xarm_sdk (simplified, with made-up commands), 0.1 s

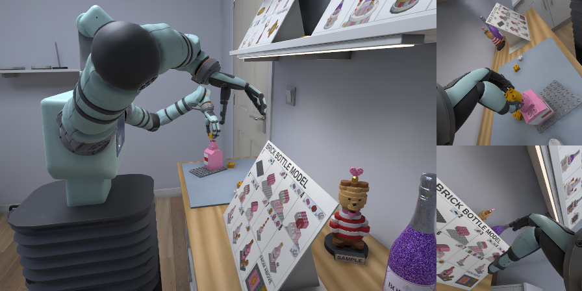R 413 -264 383, 16 -27 -95, 93 -27 23, 81, tips 13 -10 103, 18 89 104, 3 89 105. L 447 340 182, -3 -2 -100, -43 90 0, 26, tips 13 -20 104, 18 -59 105, 3 -60 106. Base. Camera 228 -883 504, 19 94 -29, 98 -20 -2
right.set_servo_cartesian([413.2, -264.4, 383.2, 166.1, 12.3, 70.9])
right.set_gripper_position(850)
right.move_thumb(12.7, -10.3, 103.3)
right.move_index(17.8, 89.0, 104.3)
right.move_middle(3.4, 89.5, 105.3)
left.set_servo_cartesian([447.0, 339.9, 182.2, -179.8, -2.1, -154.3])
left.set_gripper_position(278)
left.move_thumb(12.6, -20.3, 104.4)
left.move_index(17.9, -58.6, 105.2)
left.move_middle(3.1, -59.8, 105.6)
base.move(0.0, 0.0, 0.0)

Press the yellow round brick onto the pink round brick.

right.set_servo_cartesian([412.9, -264.5, 383.3, 166.0, 12.2, 70.9])
right.move_thumb(12.6, -10.2, 103.3)
left.set_servo_cartesian([446.9, 339.9, 182.3, -179.8, -2.1, -154.4])
left.set_gripper_position(117)
left.move_thumb(12.9, -26.0, 103.3)
left.move_index(17.8, -55.4, 104.4)
left.move_middle(3.7, -57.1, 104.6)
